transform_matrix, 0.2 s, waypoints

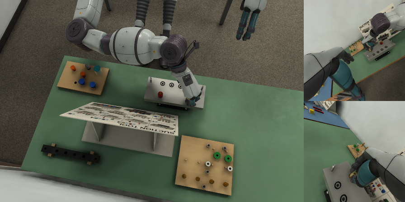R 743 296 903, 2 3 -100, 81 59 4, 7, tips 21 43 153, 34 71 155, 9 71 154. L 481 444 1109, 0 0 -100, -100 0 0, 119, tips 21 14 152, 30 -130 154, 6 -130 154. Base. Camera 1112 233 1772, -35 -10 -93, -19 98 -3
right matrix: -0.586 0.810 0.022 0.743 0.810 0.585 0.032 0.296 0.013 0.037 -0.999 0.903; gripper: 0.007; thumb: 0.021 0.043 0.153; index: 0.034 0.071 0.155; middle: 0.009 0.071 0.154
left matrix: 0.000 -1.000 0.000 0.481 -1.000 0.000 0.000 0.444 0.000 0.000 -1.000 1.109; gripper: 0.119; thumb: 0.021 0.014 0.152; index: 0.030 -0.130 0.154; middle: 0.006 -0.130 0.154
base: 0.000 0.000 0.000

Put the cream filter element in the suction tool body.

right matrix: -0.586 0.810 0.021 0.744 0.810 0.585 0.032 0.296 0.013 0.036 -0.999 0.903; gripper: 0.012; thumb: 0.021 0.041 0.153; index: 0.034 0.074 0.155; middle: 0.009 0.074 0.154
